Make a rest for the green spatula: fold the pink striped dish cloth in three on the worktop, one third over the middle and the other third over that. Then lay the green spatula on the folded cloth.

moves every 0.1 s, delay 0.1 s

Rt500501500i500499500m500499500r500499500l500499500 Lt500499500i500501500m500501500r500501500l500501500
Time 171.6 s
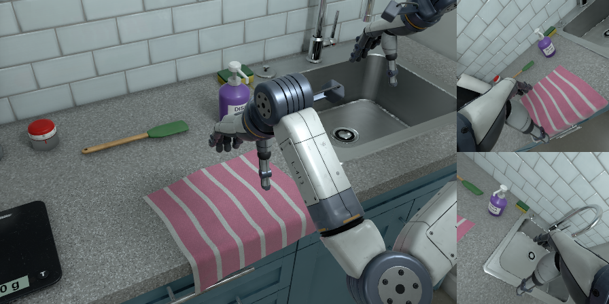C539 R578609458499600501454499589096t515488623i521606624m504606625r487607622l472604602e653561463 L511623394501600500547500411096t515512623i521394624m504394625r487393622l472396602e550612326

R495502497501497501500t500512501i500488501m500488500r500488500l500491505 L497502501t500489501i500512501m500512500r500512500l500509505
R487506493502493503500t500512501i500486501l500492504 L492505502500499500500t500488501i500514501r500512500l500508504
R480511488503489505500t500514500i500487500m500488500r500489500 L487507504t500486501i500513500m500512500r500512500
R475513486503486507500t500513500i500488500m500488500r500488500l501489503 L484509505500498500500t500487500i500512500m500512500r500512500l501511503
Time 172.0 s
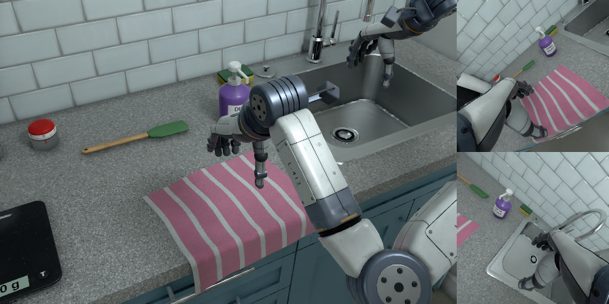C539 R573612455495600503446495584076t515501624i521591625m504594625r487594622l472594607e651563463 L508625395501600500547499412076t515499624i521409625m504406625r487406622l472406607e549611326

R472514485503484507500t500513500i500488500m500488500r500488500l500487502 L483510505t500488500i500512500m500512500r500512500l500513502
R472513485504484507500t500514500i500488500m500488500r500488500l500488501 L483510505500498500500t500488500i500512500m500512500r500512500l500512501
R472513484504484508500t500511500i500490500m500488500r500488500 L483509505t500489500i500510500m500512500r500512500
R473514485504484508500t500503500i500495500m500495500r500495500l500499499 L483509505500498501500t500491500i500505500m500505500r500505500
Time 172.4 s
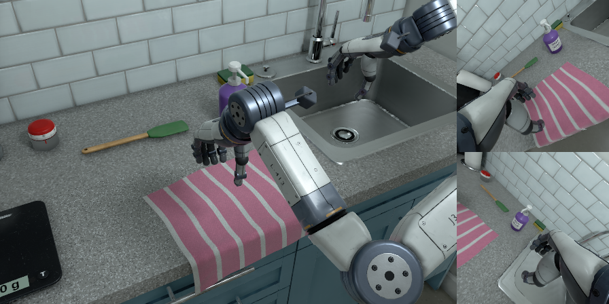C539 R562617449485599506430485570047t515516624i521577625m504580625r488580622l473579610e648567462 L501629396501600499550499413049t515485625i521423625m504420625r488420622l473421610e548610327

R473514485504484507500t500502500i500497500m500495500r500495500l500498499 L483510505t500498500i500503500m500505500r500505500l500502499
R473514485504485507500t500498500i500499500m500499500l500496500e491524498 L483510504500498500500i500501500m500501500l500504499
R474514486503484508500t501509498i500494499m500496499e494535500 L484510504500498500500t500493498i500506499m500504499
R477514488503484508500t500501500i500499500m500499500e496535499 L486510505500498500500t500499500i500501500m500501500e498497502
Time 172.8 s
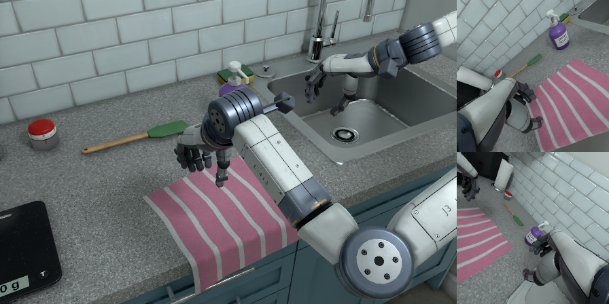C539 R548624441472596506416472547037t515520624i521572625m504574625r488573622l473575609e643578460 L493634399501600499552498415037t515479624i521428625m504427625r488427622l473425609e544606330

R477517488504484508500t501511498i500494499m500496499e495534496 L486512505t501491498i500504499m500503499e494493505
R474521487504485508500t500498501i500501500m500500501e493534492 L484515505500499500500t500502501i500498501m500500501
R473525486504485507500t499498501i500503500e493535489 L483518505500498500500
R474528487504484507500t499495501i500504501m500501500e494538486 L484521505500498501500m500499500
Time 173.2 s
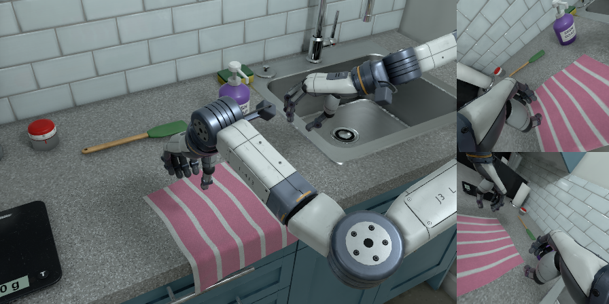C539 R538631436462592505411462527031t516524624i521569625m504572625r488573622l473575610e640589459 L487639401502600499554498416033t515476624i521429625m504428625r488427622l473425609e542603332

R476530488504484508500e494538483 L485522504500498501500i500499500
R477531489503485508500e493533480 L485522503500498500500
R480529490503486507500e491524480 L487520503500498500500
R484524492503489506500e490514483 L490517503
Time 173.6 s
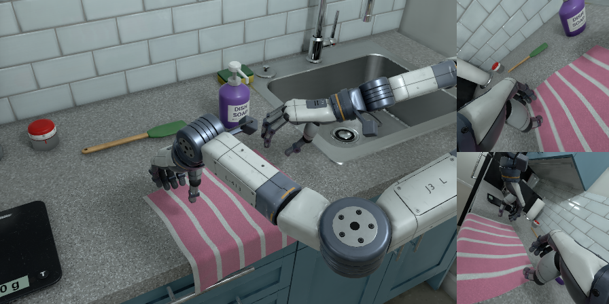C539 R527644431452588499412452504036t515521624i521572626m504572625r488573622l473575610e637604451 L481649402502600498556498417036t515479625i521428626m504427625r488427622l473425609e540602336

R490515496502493504500e492506489 L494510502
R496505499e497503495 L498504501
Re500501499
hold
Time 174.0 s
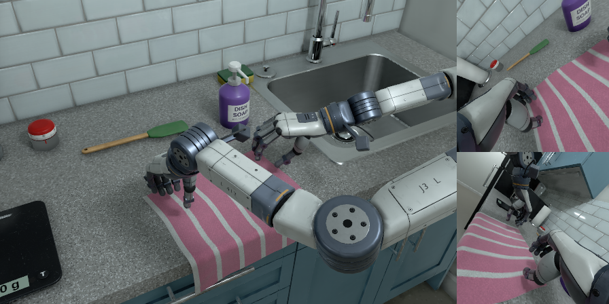C539 R524649429449586497414449494036t515521624i521572626m504572625r488573622l473575610e634608446 L478653403501600498556498417036t515479625i521428626m504427625r488427622l473425609e539605339

hold
R500502500 L500501500
R500509500 L500509500
R500517500 L500517500
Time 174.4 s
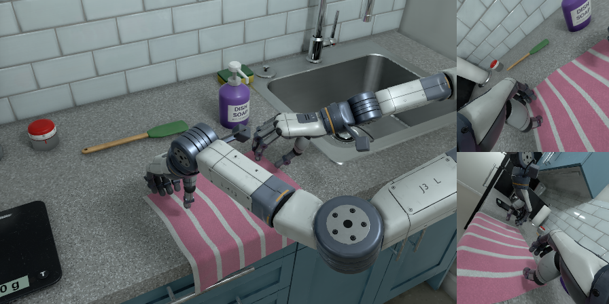C539 R524650429449586497414448495036t515521624i521572626m504572625r488573622l473575610e634608446 L478653403501600498556498417036t515479625i521428626m504427625r488427622l473425609e539605339

R500518500e500512491 L499518500
R500515500e500511492 L500515500
R500512500e499507494 L500512500
R500510500e499505495 L500511500
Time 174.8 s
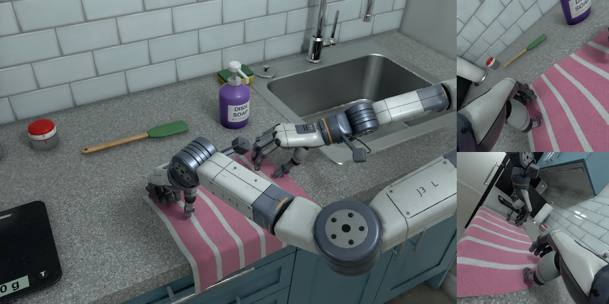C539 R523657429448586497415448495035t515522624i521572626m504572625r488573622l473575610e634613442 L478661403501600498556498417036t515479625i521428626m504427625r488427622l473425609e541609340

R500507500e499503496 L500506500
Re500502498
Rt501495501
Rt501493502 Li500499500
Rt501492502
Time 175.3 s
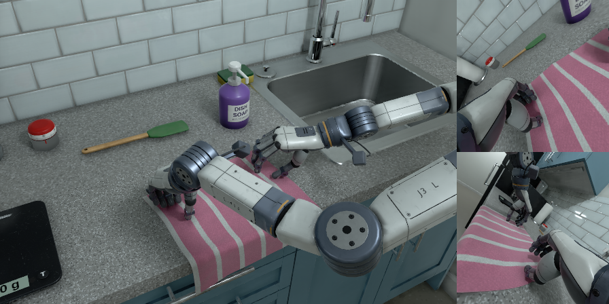C539 R524658428448586497415448494032t515526624i521572626m504572625r488573622l473575610e633613442 L478661403501600499556499417036t515479625i521428625m504428625r488427622l473425609e541609340

Rt501491502
Rt501491501
R501505505t501490501 L501505503t500500499i500499500
R505505512500501500500t501489501 L504504511
R508505518500502500500t500488502 L507504518499501499500i500498500
R509505521500503499500t498488501 L508504522499502499500m500500501
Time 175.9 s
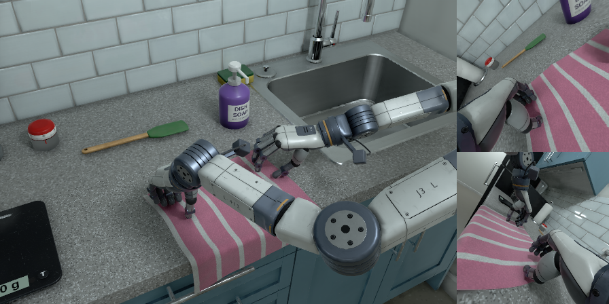C539 R525658431448585497415448495032t518525624i521572626m504572625r488573622l473575610e635613444 L479662406501600499556499417035t515479624i521429625m504428625r488427622l473425609e540610343

R510505522t497487501 L508504523499502500500t500498500i500500501r500506500l500505500
R510505522500502499500t496487501 L508504522499502500500t501492499i500503500m500501500
R510505522500503499500t496487501 L509504523499503499500t500498500i500499500l500504500
R510505523t495487501 L509504523t500503501i501496501m500498501r500496500l500496500
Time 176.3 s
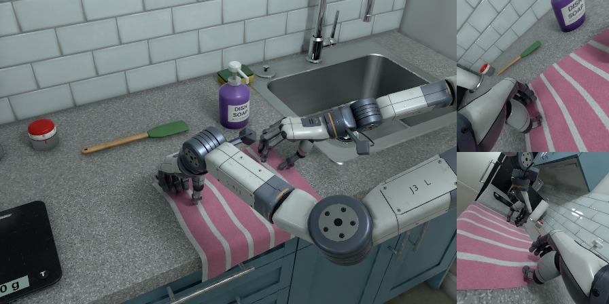C539 R528658438448585498415448497034t518523624i521572626m504572625r488573622l473575610e638612448 L482661415500600498554499416031t515476623i521431625m504429625r488432622l473429609e540612347

R510505523501502499500t495487501 L508503522500502499500m500497501
R510505522501502500500t495487501 L508503523500502499500i501495501
R510506522501503500500 L508504523499502499500t500501500
R510506523500503499500 L508504523499502500500
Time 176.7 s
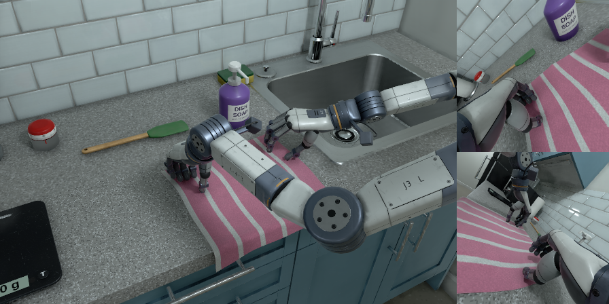C539 R532657447448585500415448500036t516521625i521572626m504572625r488573622l473575610e643611453 L486661426501600499551499414036t515479624i521428625m504428625r488428622l473425609e540614356

R510506522500502499500t496488500 L508503522499502500500i500497500
R510506523501502499500 L508503522499502499500
R510506521501503499500t496489500 L508503522500502499500
R509506520 L507503520500502500500i500499501
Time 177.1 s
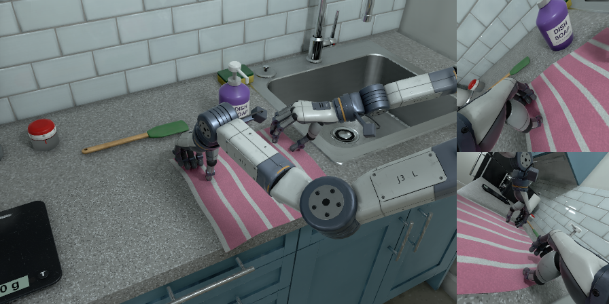C539 R536657455448585501415448502037t515520624i521572626m504572625r488573622l473575610e645609456 L489661434501600498549498413037t515479624i521426625m504428625r488428622l473425609e540615361

R507506514 L505503514
R504506509500501499500t497490501
Rt497491501 L500503501499500499500i500499500
Rt498491501 Li500499500
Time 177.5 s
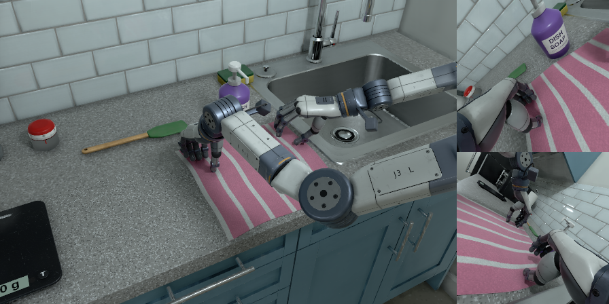C539 R538657460448585502415448504037t514520624i521572626m504572625r488573622l473575610e647608458 L491661440500600499547499412037t515479624i521427626m504427625r488428622l473425609e540616366

Lm500501500
R501500503 L501497500
R501488502t498491500 L501486500
R502480498500501499500 L501478497i500501500
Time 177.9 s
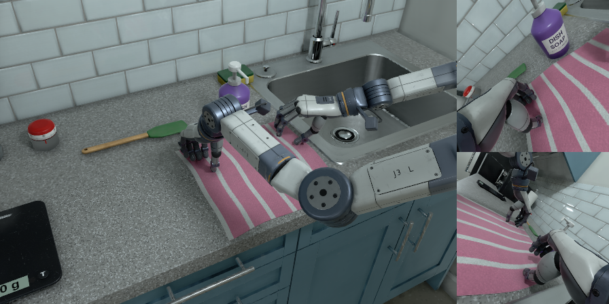C539 R538657460449586502414449504039t514519625i521572626m504572625r488573622l473575610e648607458 L491661440501600498547498412037t515479624i521427626m504428625r488428622l473425609e540616366

R504479493499503499500t501503500 L503478491
R506487487498506496500t502508500 L505486484
R508496482497509493500t502508500 L507494479
R511500477496512491500 L510499474500501500500
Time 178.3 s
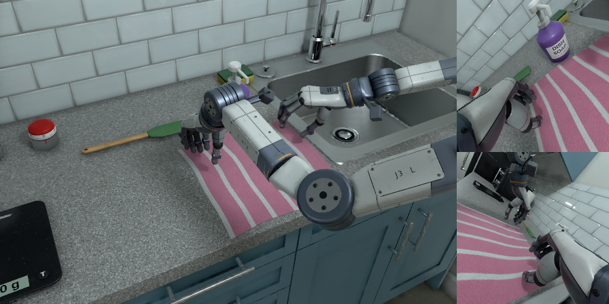C539 R541649456453588504412453511040t514518625i521572626m504572625r488573622l473575610e651609459 L492652435501600498547498412036t515479624i521427626m504428625r488428622l473425609e539613357

R513501475496514490500e499519489 L512500470
R513502473496514490500 L512500469
R513503474496514490500 L512501470
R513502474496514490500 L512501470501500500500
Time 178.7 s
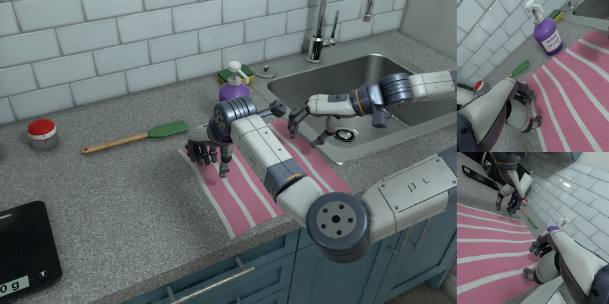C539 R546650447465594506411465530037t515520625i521572626m504572625r488573622l473575610e651615456 L497652424500600498547498412036t515479624i521427626m504428625r488428622l473425609e540610345

R513503473496514490500e483492493 L512501470
R513503473496514490500e479483496 L513501469500501499500
R513503474496514489500e478481495 L512502469
R513503473495514489500e478486490 L512502468
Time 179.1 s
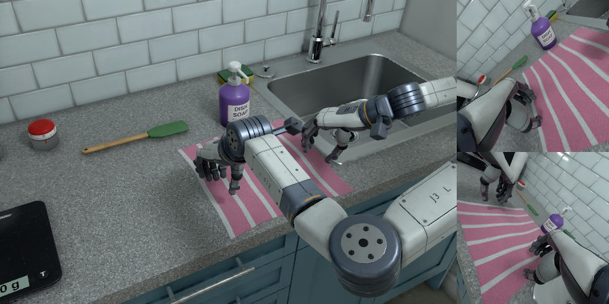C539 R553651434482598506417482553037t515520625i521572626m504572625r488573622l473575610e641611452 L503652409500600500546500411036t515479624i521427626m504428625r488428622l473425609e547608327

R513503474496514490500e478487487 L512502468499500500500
R512503477496513490500e481489487 L510502470
R510502481497510492500 L508501475
R506502487498506495500 L506501484500500500500
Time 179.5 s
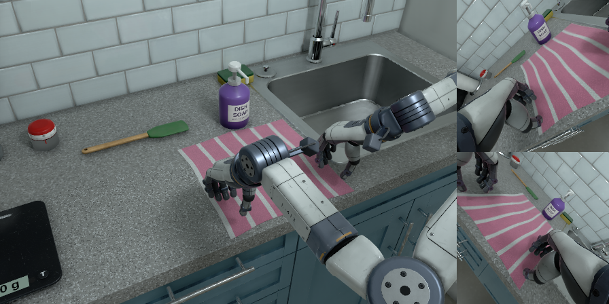C539 R558652424495600502427495568037t515520625i521572626m504572625r488573622l473575610e635607447 L507652397500600500547500412036t515479624i521427626m504428625r488428622l473425609e555613321

R503501494499503497500 L503501493
hold
hold
hold
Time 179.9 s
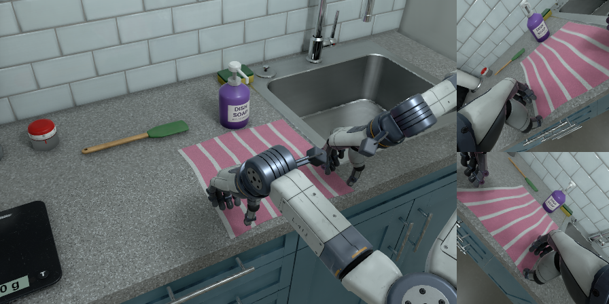C539 R560653420500600500431500572037t515520625i521572626m504572625r488573622l473575610e632607445 L508653393500600500547500412036t515479624i521427626m504428625r488428622l473425609e558614318

R500509500500500501500t501505499i500497499r500498500l500498500 L500509499t500497500i500503500m500501500r500502500l500502500
R501518499501500501500t501510498i500495499m500498500 L500518498501500500500t501491499i500506499m500503500
R501519499501500501500t500504499i500498500m500499500r500498500 L500519498502500501500t500496499i500503499m500502499r500501500
R500514499501500501500t500507499i500496500m500498500 L500514499t500501500i500499500m500501500
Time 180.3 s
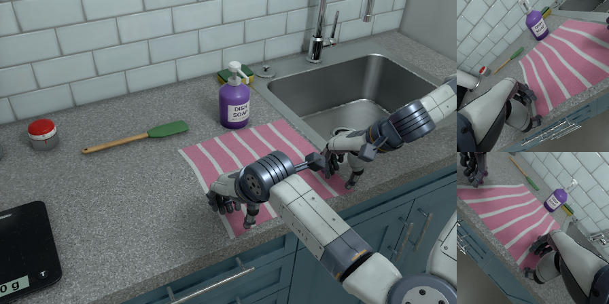C539 R560657420500600501431499572030t515525624i521569625m504572625r488572622l473573610e633608444 L508656392500600500547500412031t515475624i521431625m504429625r488429622l473427609e559616318

R501512499t500496501i500502500m500499500 L501512500t499504501m500499500
R500510499i500502500 L500510500
R501508500t500494501 L500506500
Rt501493501
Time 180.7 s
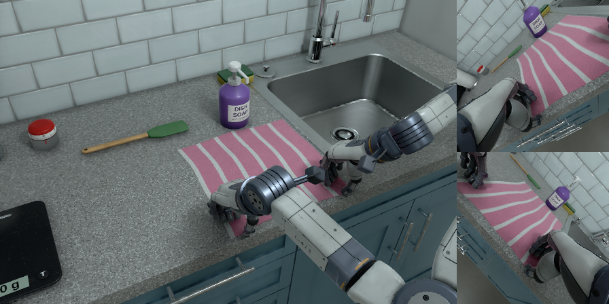C539 R560661420498600502431497572026t515528623i521569625m504570625r488571622l473573610e633610443 L509661392499600502546503411032t515476624i521430625m504430625r488429622l473427609e561617318

Rt501492502i500502501
Rt501491502m500501501
R501507500t501498502i500497501m500496501r500495500l500496500 Lt500495500i500505500m500505500r500505500l500505500
R500506501500500500500t500500501i500496500
R500505501501500500500t500502501i500494500m500495500r500495500l500495500 L499504500i500505500m500505500r500505500l500505500
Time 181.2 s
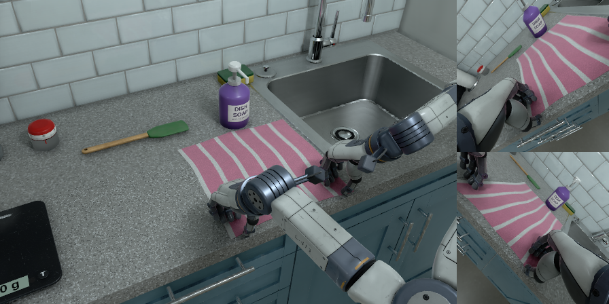C539 R560660420497600502431497572024t514528624i521567626m504567626r488567622l473570610e633610444 L509661392499600502547502412027t515476625i521433625m504433625r488433622l472431609e561617318

R499506502t501503501i500494500m500494500r500494500l500495500 L498505502501500500500t500494500i500505500m500505500r500505500l500505500
R498506503t501503500i500495500m500494500l500495500 L497505503i500505500m500505500r500505500
R498506504t501505500i500494500m500494500r500494500l500494500 L498505503t500492499i500505500m500505500r500506500l500504500
R497506505t501506500i500494500m500494500r500494500l500494500 L497505503t500491499i500506500m500505500r500506500l500504500
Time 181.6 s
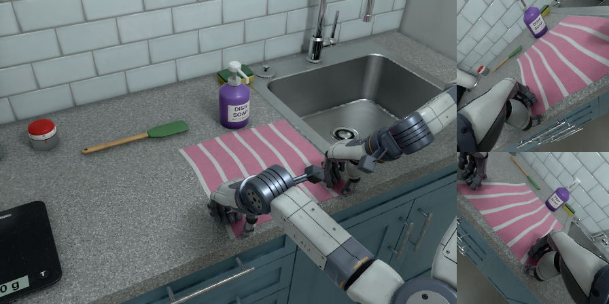C539 R560660420498600502431497572015t514530625i521560626m504560626r488561622l472563610e633610444 L508661393499600502547503412021t515475625i521439626m504439625r488439622l472436609e560617319

R497506505t501506500i500494500m500494500r500494500l500494500 L497505503t500491499i500506500m500505500r500506500l500504500
R498506505t501507500i500493500m500494500r500494500l500494500 L498505503t500492499i500506500m500505500r500506500l500504500
R498506505t501507499i500493499m500494499r500494500l500494500 L498505503t500492500i500506500m500505500r500506500l500504500
R498506505t501507499i500493498m500494499r500494500l500494500 L498505503t500492499i500506499m500505500r500506500l500504500
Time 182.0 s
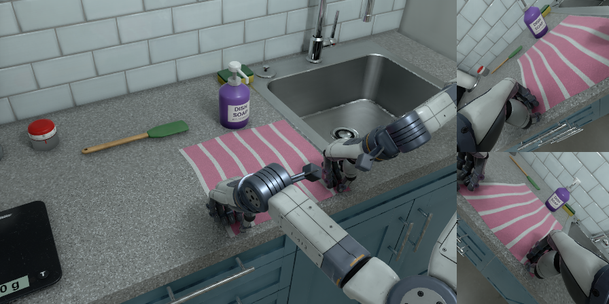C539 R559660421498600502431497572004t514535625i521553626m504554626r487554622l472556610e633609444 L508661394499600502546503411011t514471625i521446626m504445625r487446622l472441609e560617320

R498506504t501506500m500494500r500494499l500494499 L498505503t500491499i500507498m500505500r500506500l500504500
R498506504t501505499i500498499m500500499 L498505503t501490499m500505500l500504500
R498506504t502514495i499492497m500498498 Lm500505500l500504500
R498506504t503522491i498487495m500495497 L498505502t501492499l501505500
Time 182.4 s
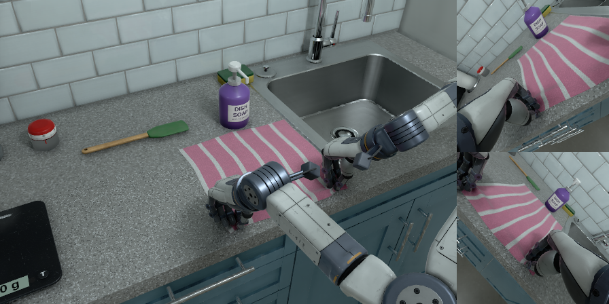C539 R558660422497600502431497572000t514538625i521551625m504549624r487547621l472550609e633609444 L507661395499600502546503412000t514465625i521453624m504452626r487453622l472447609e559617320

R499506503t503524490i498485494 Lt500490499l501504500
R500505503t504523491m501494498 L499504501
R501501502 L500500500t500490499
R501496502 L500495500t501490497m500502499
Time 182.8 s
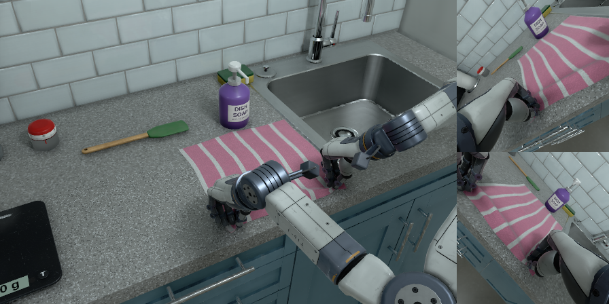C539 R558660422497600502431496572000t512539624i518549625m504548625r487547621l472550609e632609443 L507661395499600502546503411000t514461626i521451625m504453626r487453622l473451609e558617321

R500489502e500498502 L500488500t502482493i499507497m500504497
R500485501 L500483500t503474490i498513495m501506496
R500490500 L500489500t503474490
Li499514494m501506497
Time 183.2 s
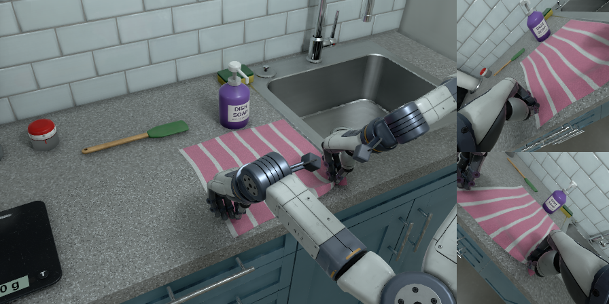C539 R558656423498600503431496572000t513538624i518549625m504548625r487547621l472550609e632608444 L507656395499600503547503412000t514457625i520449626m505453625r487453622l473451609e558616320

hold
Lt501500499i500499500m499497500r500496500l500496500
Li497499500
hold
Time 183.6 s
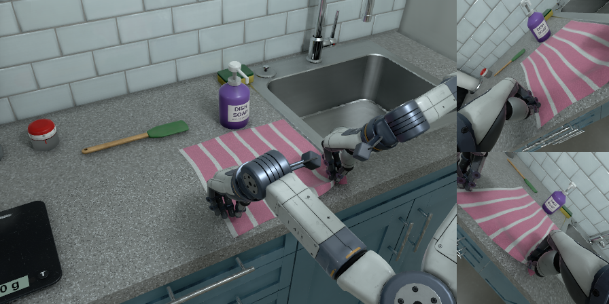C539 R558656423498600503431496572000t513538624i518549625m504548625r487547621l472550609e632607444 L507656395499600503547503412000t515457625i523449626m504451626r487451622l473449609e558616320

Lt501493497i498505498m500501499
Lt501496499i499503499m500500499
Lt501496499
Lt501495499i500503499
Lm500501500
Lt501496498i500503499
Lt501497499
Li500502499
Lt501496499
hold
Li499503499
